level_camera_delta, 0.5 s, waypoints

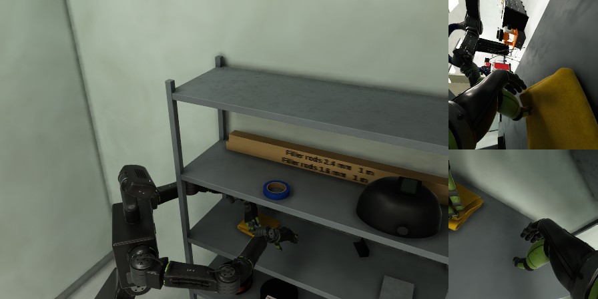R 229 1286 1426, 21 96 18, 72 -28 64, 51, tips 15 14 124, 21 80 125, 4 79 125, -13 80 121, -27 82 109. L 115 1337 1590, 50 82 -26, 34 9 94, 42, tips 15 -18 124, 21 -75 126, 4 -75 126, -13 -76 122, -27 -78 109. Camera 1371, -2 48 88, 100 4 0

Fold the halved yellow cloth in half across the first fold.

R500500500500500499501t500500500m500500500l500500500 L500500500500500500487t500494500i500508500m500507500r500506500l500505500
